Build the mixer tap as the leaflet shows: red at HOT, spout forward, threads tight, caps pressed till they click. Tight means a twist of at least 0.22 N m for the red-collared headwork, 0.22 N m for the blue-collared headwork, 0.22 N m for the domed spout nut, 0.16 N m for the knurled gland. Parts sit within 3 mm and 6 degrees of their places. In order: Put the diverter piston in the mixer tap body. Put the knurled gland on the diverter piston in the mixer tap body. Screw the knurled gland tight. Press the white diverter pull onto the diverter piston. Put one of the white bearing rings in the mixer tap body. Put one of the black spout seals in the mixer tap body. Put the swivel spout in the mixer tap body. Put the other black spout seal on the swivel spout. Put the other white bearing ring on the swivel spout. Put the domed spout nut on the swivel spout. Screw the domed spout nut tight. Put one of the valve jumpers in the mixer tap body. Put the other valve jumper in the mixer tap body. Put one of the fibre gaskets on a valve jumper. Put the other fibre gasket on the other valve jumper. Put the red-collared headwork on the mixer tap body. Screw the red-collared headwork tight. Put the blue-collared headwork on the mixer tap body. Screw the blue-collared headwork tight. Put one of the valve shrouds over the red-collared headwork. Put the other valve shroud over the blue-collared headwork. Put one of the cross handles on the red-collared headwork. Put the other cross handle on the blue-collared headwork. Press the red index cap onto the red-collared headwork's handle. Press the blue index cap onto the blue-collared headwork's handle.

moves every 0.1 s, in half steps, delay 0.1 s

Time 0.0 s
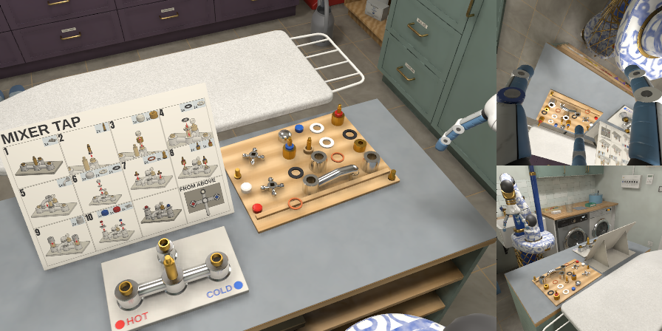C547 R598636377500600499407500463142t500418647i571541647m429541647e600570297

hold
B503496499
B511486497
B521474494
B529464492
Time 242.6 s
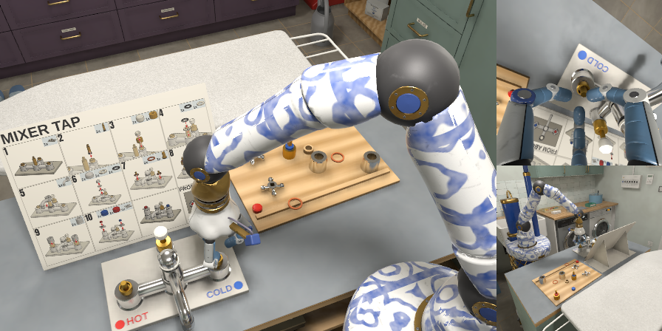C547 R486690379500600500406501467028t500478633i519511633m481511633e549580359

R567496575
R572498579t500499499
R574500582
R573502583
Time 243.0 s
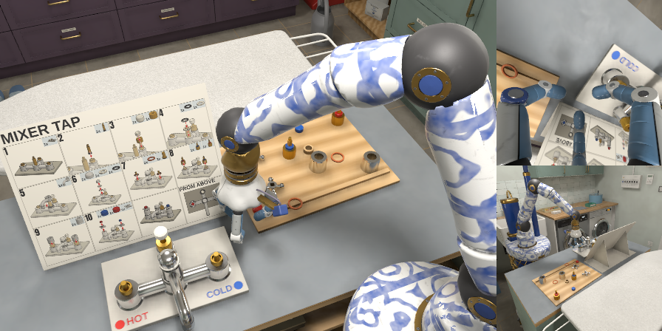C547 R499688393500600500406500467044t500470633i526515633m474515633e557577363

R574506582e524500520
R574506582
R573506580
R572508581
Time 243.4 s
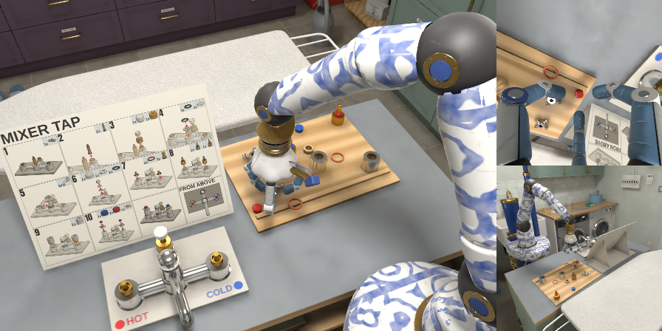C547 R515689410500600500406500467044t500470632i526515633m474515633e563577367

R573508583
R574508582
R573510580
R570510580
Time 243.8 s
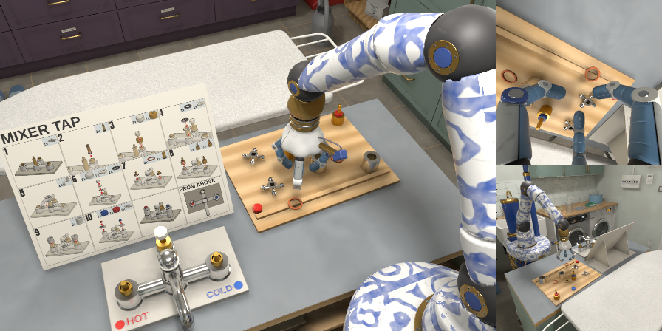C547 R531691427500600499406500467044t500470632i526515633m474515633e568579375

R573514580
R573516580
R567518575
R557520565
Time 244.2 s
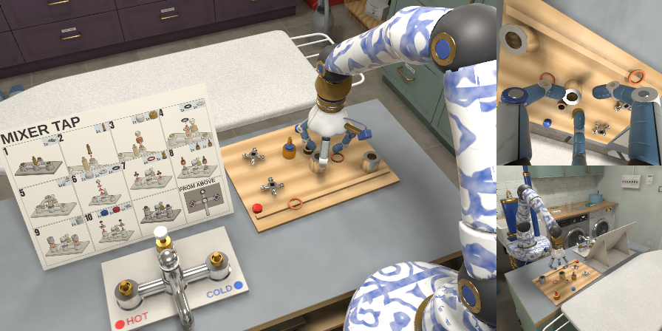C547 R546694444500600499406500467044t500470632i526515633m474515633e574584384

R541524547
R526524528
R511514512
hold
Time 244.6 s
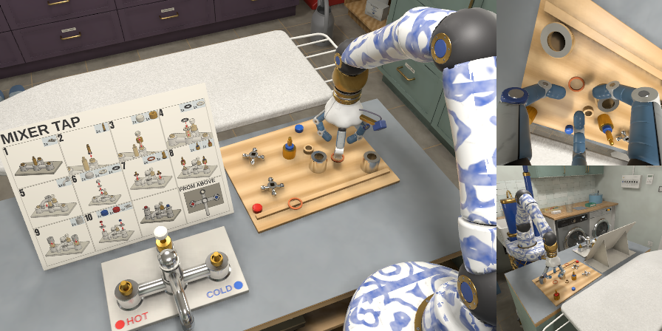C547 R555699454500600499406500467044t500470632i526515633m474515633e577590392

R502500499
R500500500
hold
hold
hold
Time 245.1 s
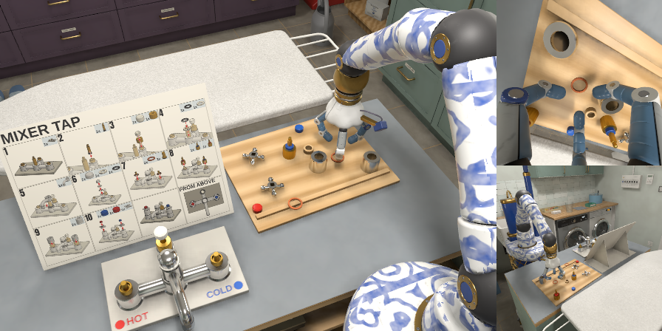C547 R556699454501600500406500467044t500470632i526515633m474515633e577590392

R500514500
R500530500
R500540500
R500540500
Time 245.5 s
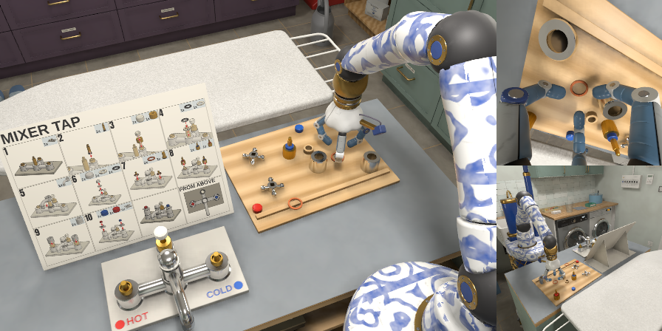C547 R556703455501600500406500467044t500470632i526515633m474515633e577591393

R500534500
R500524500
R502514499
hold
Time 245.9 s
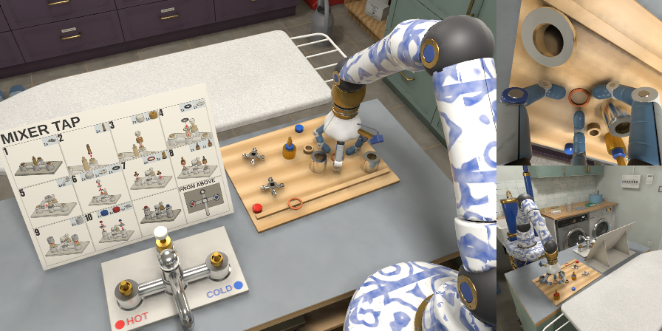C547 R556710455501600499406500467044t500470632i526515633m474515633e576595396

R500500500
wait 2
Rt500503500i495498500m504498500
hold
Rt500505500i495498500m504497500
Rt500505500i496497500m504497500
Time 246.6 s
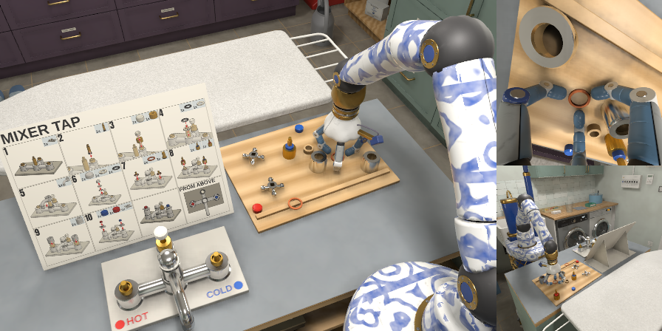C547 R556710455501600500406500467038t500472632i523513633m477514633e576595396

Ri496497500m504498500
Rt500503500i496497500m504498500
Rt500503500i496498500m505498500
Rt500500499i498499498m502499498
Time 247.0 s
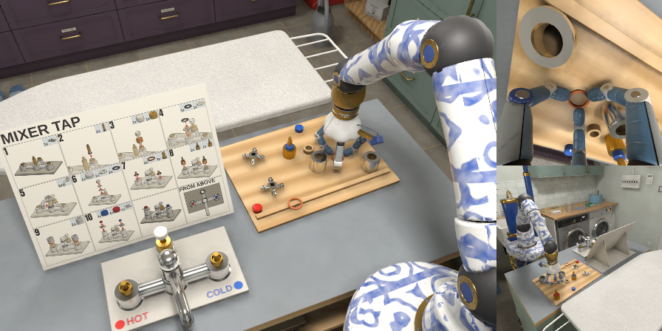C547 R556710455501600500406500467029t500477633i519510633m481511633e576595396

Rt500502498i495498497m505497497
hold
Ri496498498m504498498
hold
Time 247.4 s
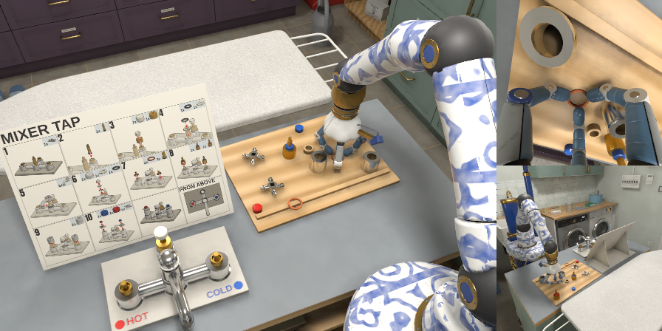C547 R556710455501600500406500467028t500477632i518510632m481510632e576595396

Ri495497497m505497497
Rt500503498m506497496
Rt500504498i494496496
R500500500t500503498i495497497m506497497
R500498500
R500494500
R500488500
R500484500
R500480500
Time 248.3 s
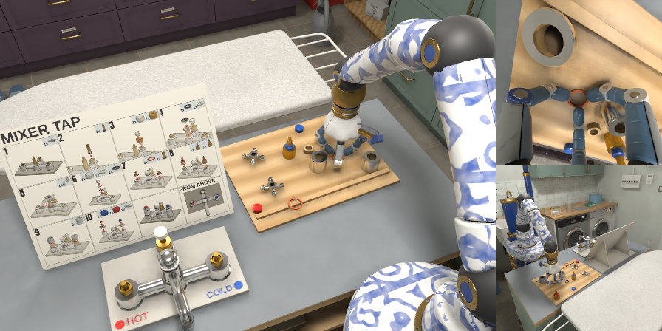C547 R556709455501600500406500467028t500476632i518510632m481510632e576594396

R500478500
R500480500
R500484500
R500488500
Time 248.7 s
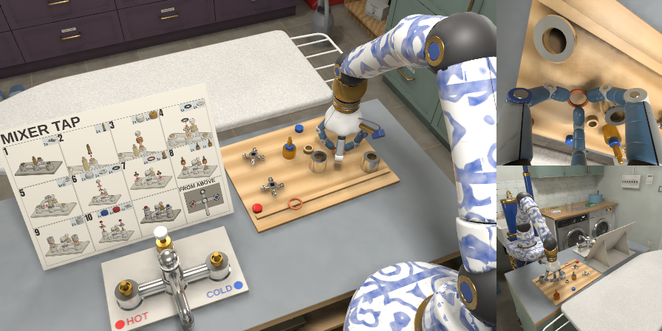C547 R556705454501600500406500467028t500476632i518510632m481510632e577592394

hold
hold
hold
R491486491500498500500
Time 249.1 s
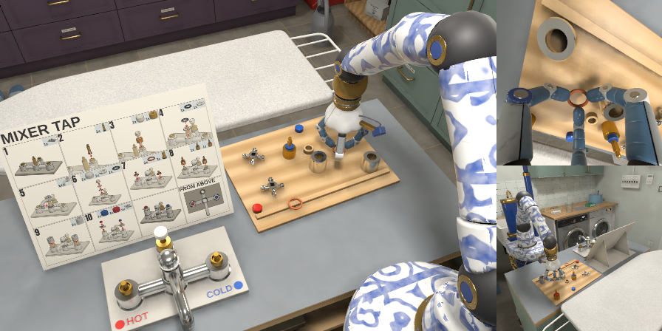C547 R556703455501600500406500467028t500476632i518510632m481510632e577592393

R480470483500496500500
R462456468500492500500
R445450456500490500500
R436450445500488500500
